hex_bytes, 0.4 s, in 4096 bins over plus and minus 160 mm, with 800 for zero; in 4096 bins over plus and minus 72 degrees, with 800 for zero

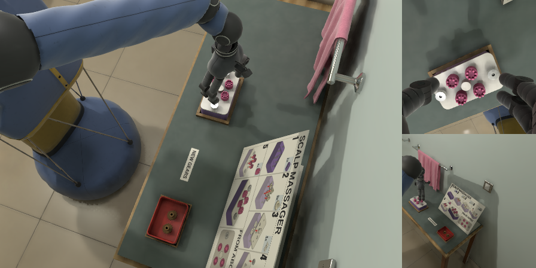R 21 970 552, 0 100 0, -73 0 -69, 90, tips 0 -57 177, 15 55 178, -15 55 178. Camera 1114, -5 93 37, 100 5 0

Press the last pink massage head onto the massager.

72E7FB67C8008008000008006BE80880090381580090C816
